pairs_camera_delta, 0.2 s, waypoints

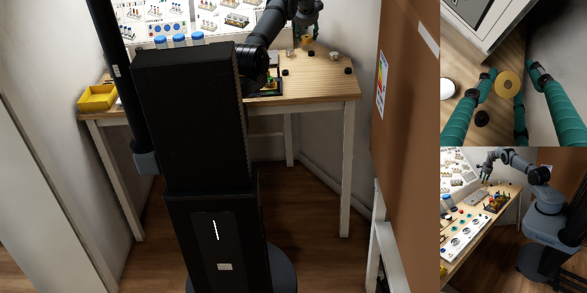R 380 -493 1802, 21 27 94, 3 -96 27, 60. Base. Camera 1632, -15 -78 -60

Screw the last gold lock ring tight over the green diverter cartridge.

position x=-8 y=+13 z=-30 rotation rx=+0.0 ry=-0.2 rz=+0.2 grip=-5
